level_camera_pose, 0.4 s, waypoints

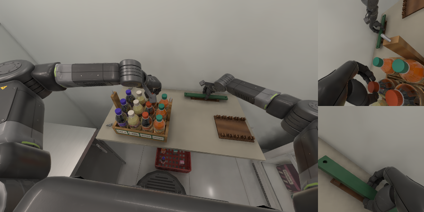R 331 532 540, 0 100 0, 13 0 99, 28, tips 15 25 125, 24 68 125, 6 69 125, -10 40 66, -21 39 59. L -40 385 398, -20 95 24, -77 0 -64, 25, tips 14 -26 125, 24 -67 125, 6 -66 125, -10 -43 55, -22 -42 51. Head 7 50. Camera 1483, 0 77 64, 100 0 0
R583633385500600500513500599028t500500500i500500500m500500500r500500500l500500500 L490596350480595524423500436025t500500500i500500500m500500500r500500500l500500500 E500500

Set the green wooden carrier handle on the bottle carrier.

R583633385500600500513500599012t501510498i499495499m500497499r500500499l500501499 L490597350480595524423500436030t501500500i500499500m500499500r500503511l501503509
